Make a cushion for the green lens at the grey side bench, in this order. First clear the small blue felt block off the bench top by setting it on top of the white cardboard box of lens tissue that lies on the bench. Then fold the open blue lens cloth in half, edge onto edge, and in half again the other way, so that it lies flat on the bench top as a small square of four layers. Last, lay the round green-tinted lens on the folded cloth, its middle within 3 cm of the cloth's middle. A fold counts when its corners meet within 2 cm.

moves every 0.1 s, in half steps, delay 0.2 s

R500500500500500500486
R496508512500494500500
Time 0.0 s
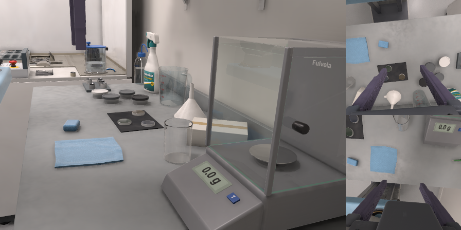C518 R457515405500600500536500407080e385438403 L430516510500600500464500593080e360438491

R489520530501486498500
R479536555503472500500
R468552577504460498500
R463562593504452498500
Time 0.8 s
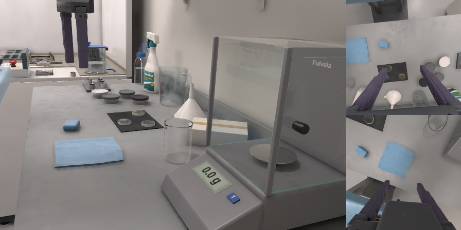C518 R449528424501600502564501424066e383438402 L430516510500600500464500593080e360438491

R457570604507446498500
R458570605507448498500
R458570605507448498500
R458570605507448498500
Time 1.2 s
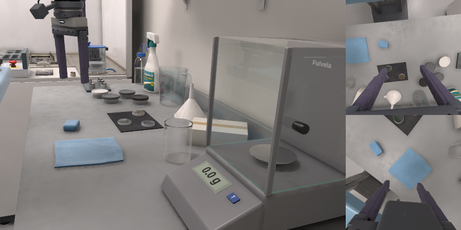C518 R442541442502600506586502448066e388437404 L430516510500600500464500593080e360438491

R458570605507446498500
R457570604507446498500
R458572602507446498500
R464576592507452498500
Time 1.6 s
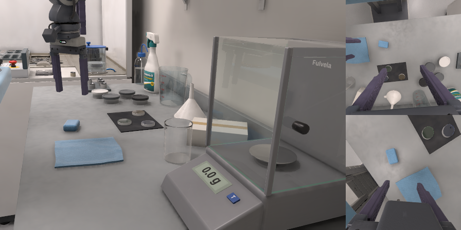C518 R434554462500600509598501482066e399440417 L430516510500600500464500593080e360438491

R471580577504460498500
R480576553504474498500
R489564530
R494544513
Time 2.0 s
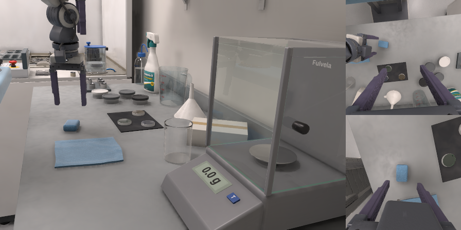C518 R428568476499599511600500507066e406445433 L430516510500600500464500593080e360438491

R499522504
hold
R500502500
hold
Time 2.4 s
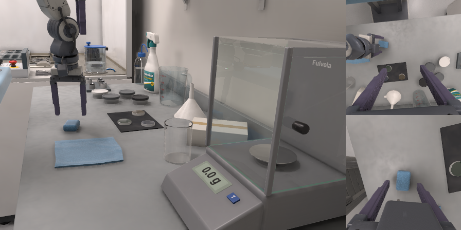C518 R428573478499599512600500509066e408448437 L430516510500600500464500593080e360438491

hold
R500510500
R500526500
R500540500
R500546500
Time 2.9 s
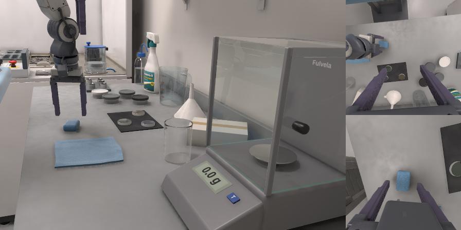C518 R428575478499599512600500509066e409449439 L430516510500600500464500593080e360438491

R501536498
R500520497
hold
hold
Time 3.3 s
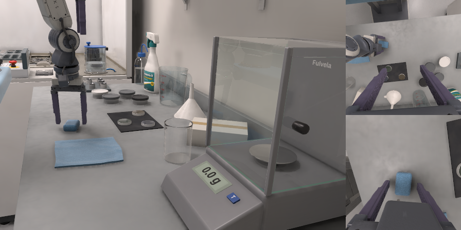C518 R428582478499599512600500509066e412452444 L430516510500600500464500593080e360438491

hold
R500500500500500500462
hold
hold
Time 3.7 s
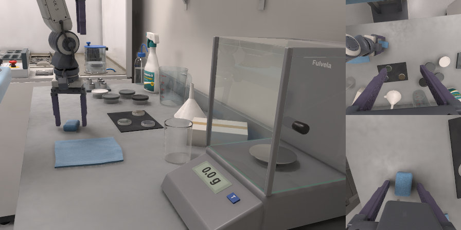C518 R428582478499599512600500509066e412452444 L430516510500600500464500593080e360438491

hold
hold
hold
R502494501
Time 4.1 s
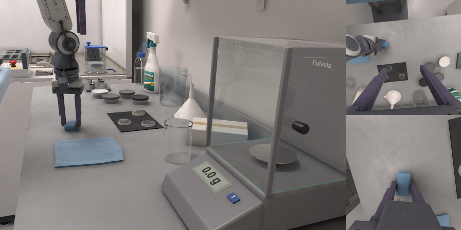C518 R428582478499599512600500509032e412452444 L430516510500600500464500593080e360438491

R510474500500500500495
R518452500
R524440496
R524444496
R515462497
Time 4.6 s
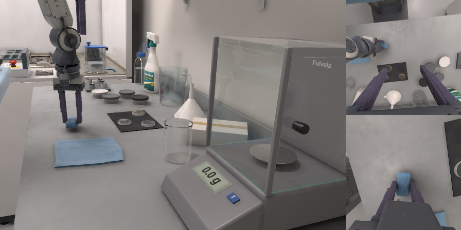C518 R429578478499599512600500509031e411450441 L430516510500600500464500593080e360438491

hold
hold
hold
R503496500500502500500
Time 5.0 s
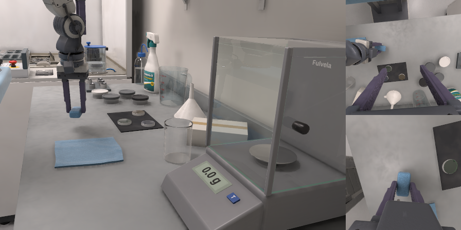C518 R432571477499599512600500509031e409447435 L430516510500600500464500593080e360438491

R514484499500508500500
R531466497500514500500
R553442495500526500500
R573424490500536500500
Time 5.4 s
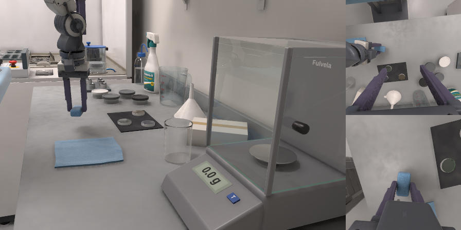C518 R434568477499599512600500505031e409446434 L430516510500600500464500593080e360438491

R590416488500542500500
R599418486497544500500
R608428485497546500500
R615438483498548499500
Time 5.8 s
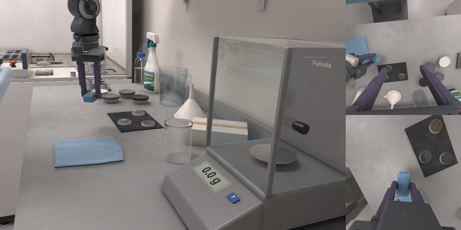C518 R449555475502599512598500482031e409444427 L430516510500600500464500593080e360438491

R622454480500548500500
R624466480500546500500
R629480478498546499500
R629490478500544497500
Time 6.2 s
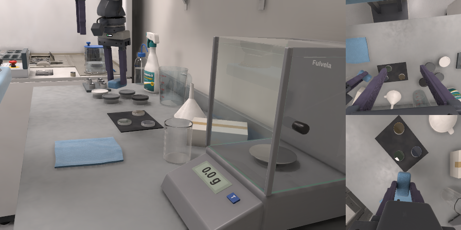C518 R469545472504599511589501454031e416446426 L430516510500600500464500593080e360438491

R631498478500544497500
R631500478500544497500
R631502478498544499500
R630502480500544500500
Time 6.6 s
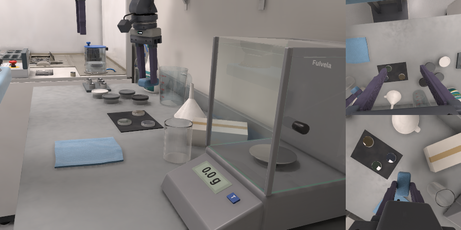C518 R492544468508599509574500432031e429453428 L430516510500600500464500593080e360438491

R630504480501544498500
R629508478501546498500
R620524479500542497500
R609546480500536497500
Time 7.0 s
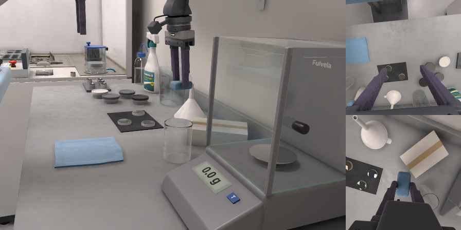C518 R515545464509599506553500415031e444466430 L430516510500600500464500593080e360438491

R578574486500524497500
R550594492
R524594499
R511582499
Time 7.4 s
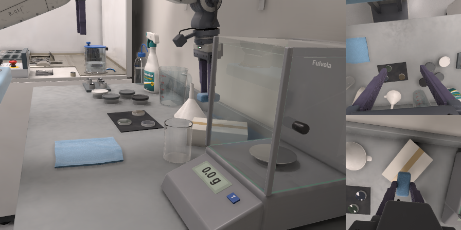C518 R529554462511599504538500407031e454480431 L430516510500600500464500593080e360438491

R504562498
R501542498
R500524500
hold
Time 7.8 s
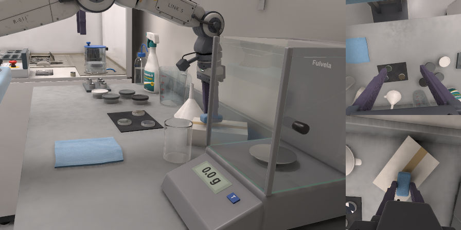C518 R532568461511599504537500407031e458488432 L430516510500600500464500593080e360438491

hold
hold
R500498500500500500523 L501514480500512500460
R500496500 L501530457501524498460
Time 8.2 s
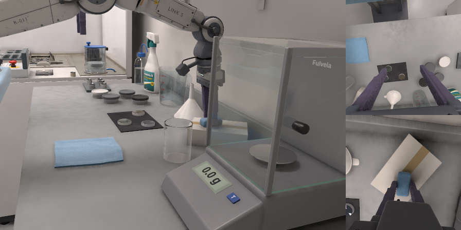C518 R532569461512599504537500407031e458488432 L430516510500600500464500593080e360438491

R500492500 L503552427503542500467
R500486500 L502566409504554498500
R500468500 L505576396504562498500
R497446497 L503578392503566497500
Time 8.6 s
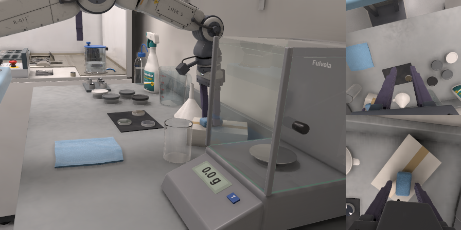C518 R532568461512599504537500407054e458488432 L430523500500600502485498599033e360438491

R489418486500500503500 L503578389501566498500
R477404468499500504500 L504580387501566498500
R458420437499500504500 L504580387501566498500
R437450413498500506500 L504580387501566498500
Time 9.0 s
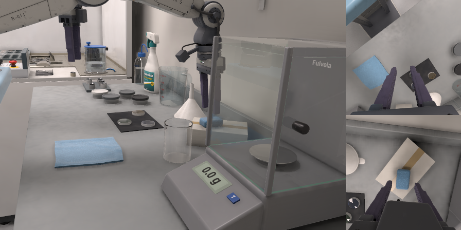C518 R531558460511599504537500407054e457485431 L431535483502600503519496598033e363438489

R424478394 L504580387501566498500
R419492387498500506500 L504580387503566497500
R419500387 L506582389503566497500
R416502388498500506500 L506580389503566497500
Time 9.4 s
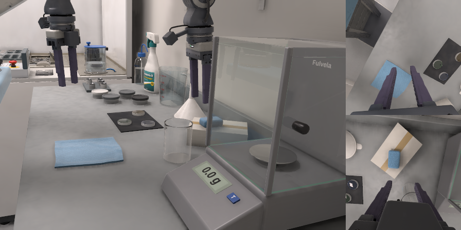C518 R518550443508600504537500407054e446464421 L431551461504600504560494580033e376441480

R417502386 L507582387501568498500
R419500387496500505526 L504582390501566498500
R419498387496500505500 L505586406501556498500
R419496387498500506500 L504586426501544498500
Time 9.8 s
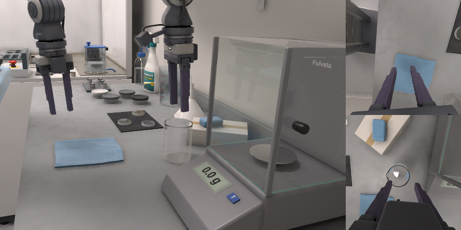C518 R504550423506600503537500407066e436453411 L432566442507600504586492550033e387448467

R419492387498500506500 L502578453498528499500
R419492387498500506500 L503562474498514499500
R419490387 L502538491
R422490387498500506500
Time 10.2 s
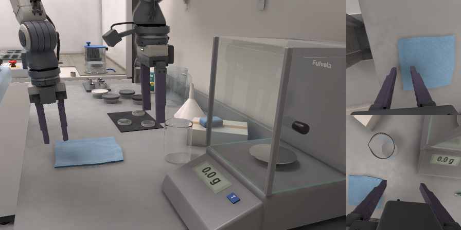C518 R490549403503600502537500407080e425447403 L432579432508600503595491531033e394456457

R423488388
R425488395496500505500
R439490414
R455494438497500503500
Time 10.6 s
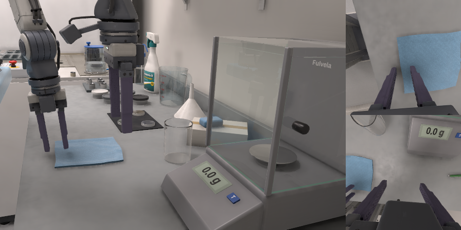C518 R476547383501600501537501407080e416443397 L433582431508600503595491531033e396457456

R477496465
hold
hold
R500500500
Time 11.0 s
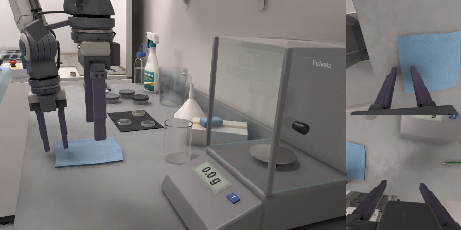C518 R470547375500600500537500407080e413442395 L433581431508600503595491531033e396457456

R500500500
L498502499
L501510498
L503518497
L503518497
L501514498
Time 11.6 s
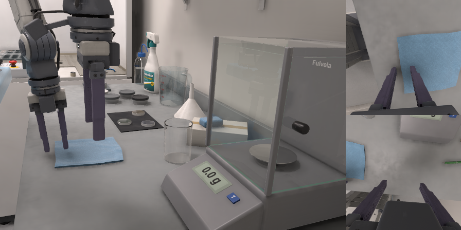C518 R470546375500600500537500407080e413442395 L433582431508600503595491531033e396458455

L500508500
L500506500500498500491
hold
hold
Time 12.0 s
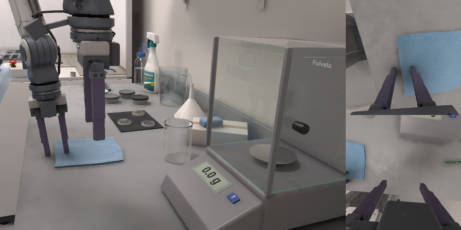C518 R470546375500600500537500407080e413442395 L433584431508600503595491531033e397459454

hold
L500504500500500500490
L500506500500500500490
L499506502500500500494
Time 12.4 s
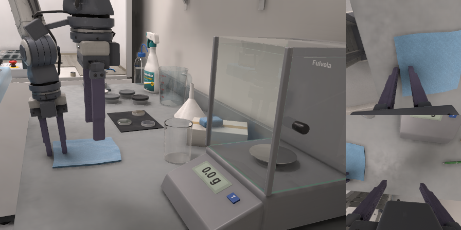C518 R470546375500600500537500407080e413442395 L433584431509600503595491531014e397459454

hold
L499504502
L496506502500500503500
L496506502500500503495
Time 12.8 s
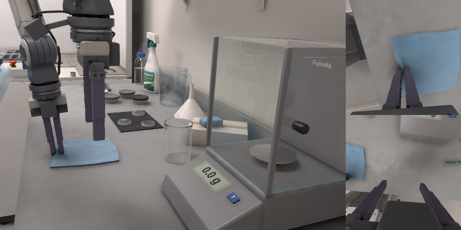C518 R470546375500600500537500407080e413442395 L433584431509600503594490531007e397459454

hold
hold
hold
L508486506501500506500
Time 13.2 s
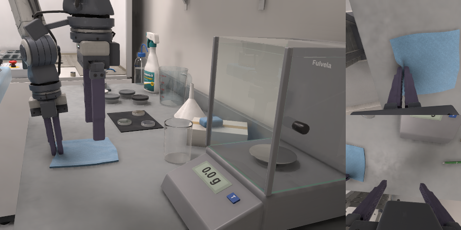C518 R470546375500600500537500407080e413442395 L433584431509600502595491531004e397459454

L521468509498502509500
L537450515497502513500
L546444517496500515500
L553450520496500517500
L562460522495500519500
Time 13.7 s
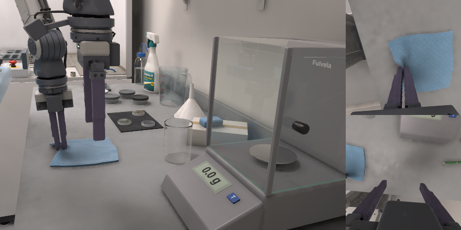C518 R470546375500600500537500407080e413442395 L437579432503600501595496531004e398458459

L568478524495500522500
L568494524495500522500
L561508524494500521500
L553518520492500519500
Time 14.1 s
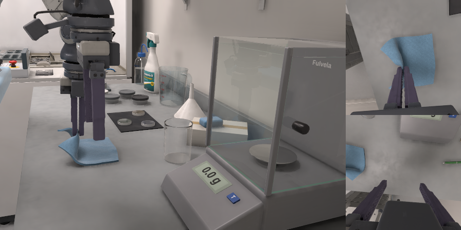C518 R470546375500600500537500407080e413442395 L448572436491600499595508531004e406462463

L543528517490498518500
L535536513493498515500
L525540510496500512500
L516538505496500507500
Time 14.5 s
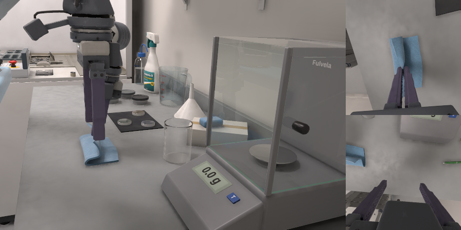C518 R470546375500600500537500407080e413442395 L457576439480598494593521531004e416471466

L507526504498500506500
hold
hold
hold
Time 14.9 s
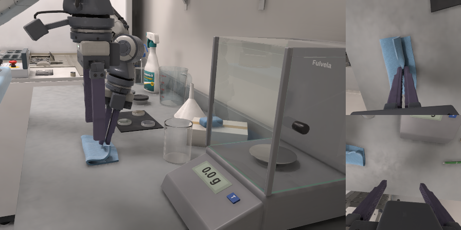C518 R470546375500600500537500407080e413442395 L460582441475597492592526530004e420477466

L500500500500500500512
hold
hold
hold
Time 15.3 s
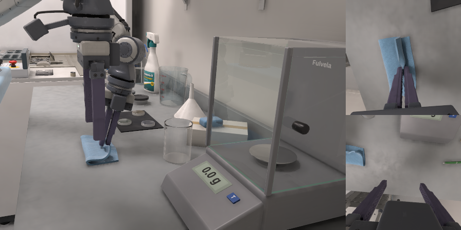C518 R470546375500600500537500407080e413442395 L460582441475596492592526530016e420477466

hold
hold
L503496500501500498500
L519486505503500490500
L535472511506500479500
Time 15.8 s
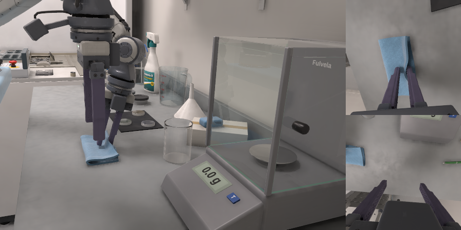C518 R470546375500600500537500407080e413442395 L460582441475596492592526530016e420477466

L538456510509500474500
L533448504509504474520
L519456492507520482500
L507472485504540493500
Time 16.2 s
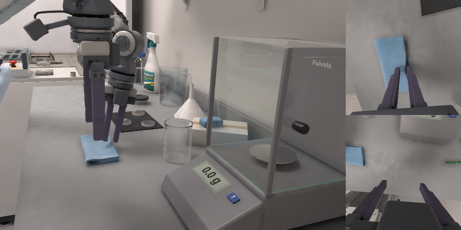C518 R470546375500600500537500407080e413442395 L465577442486599496594515531016e417471466

L499486479503556500500
L495494475502564504500
L491498472502568504500
L491500470502570504500
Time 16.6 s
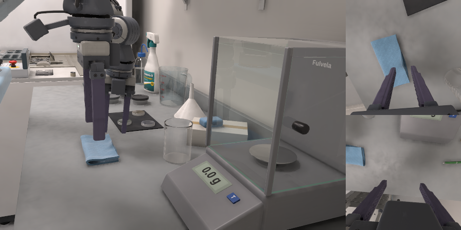C518 R470546375500600500537500407080e413442395 L467572439491600501599509507036e415471463

L490500468502570504500
L491500467502570504500
L492502468502568504500
L492502468502568504500
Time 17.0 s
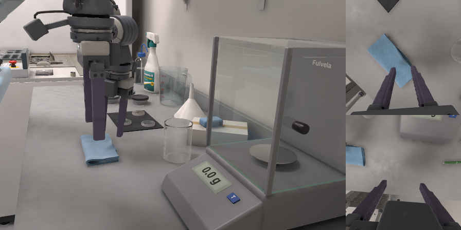C518 R470546375500600500537500407080e413442395 L465572434490599506593512466036e414473459

L493504471502568504500
L493506474502570504500
L495508475502570504500
L496510476502568504500
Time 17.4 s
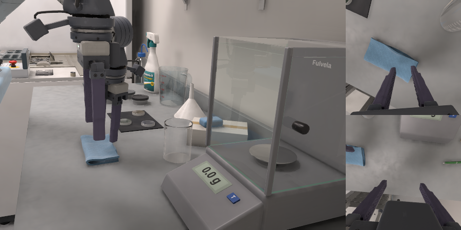C518 R470546375500600500537500407080e413442395 L464572429491599512571515431036e414475454

L496514476502558504500
L493522477500546503500
L495534478500528503500
L495544483
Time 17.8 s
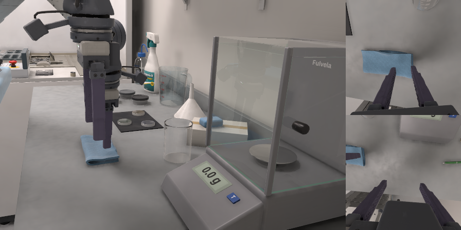C518 R470546375500600500537500407080e413442395 L463574424494599516539517410036e413478450

L496534489
L498518496
hold
hold
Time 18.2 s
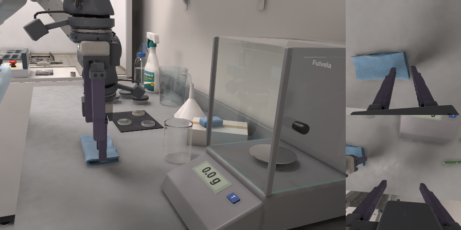C518 R470547375500600500537500407080e413442395 L462580422494598517531518407036e414481448

hold
L500502500
L507512498498496499500
L511522496500494497500
L510524498
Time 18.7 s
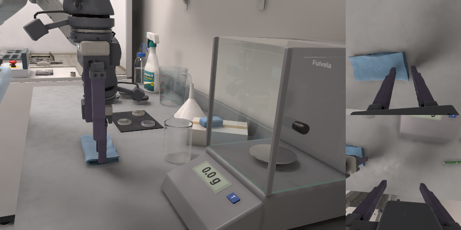C518 R470546375500600500537500407080e413442395 L463581421494598516531517407036e414482448

L506518499
L502510501
L502512501500500500492
L502510501
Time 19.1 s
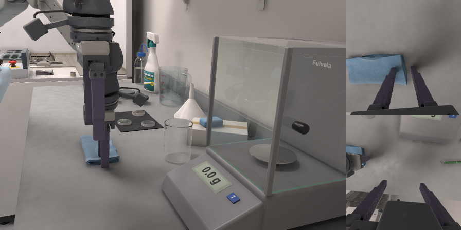C518 R470546375500600500537500407080e413442395 L464584421495599516534517407035e415484447

L502508501
L500506500
hold
hold
L499504502500500500490
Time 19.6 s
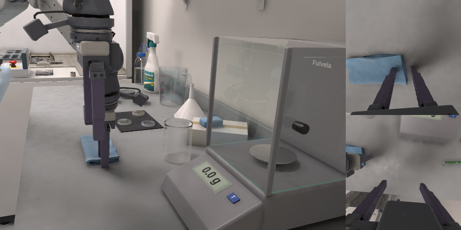C518 R470547375500600500537500407080e413442395 L464584421495599516534517407029e415484447

hold
L499504502
L500506500
L500506500500500500491
hold
